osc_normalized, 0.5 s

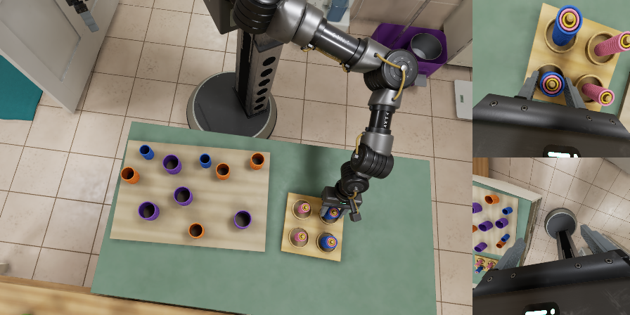R 453 60 427, 0 0 -100, 0 -100 0, 110. L -2 784 53, 20 33 -92, 86 -52 0, 49. Camera 363 748 1101, -14 -25 -96, -91 41 3

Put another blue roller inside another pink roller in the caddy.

[0.000, 0.000, 0.000, 0.000, 0.000, 0.000, -1.00, 0.000, 0.003, 0.135, 0.000, 0.000, 0.000, 0.12]
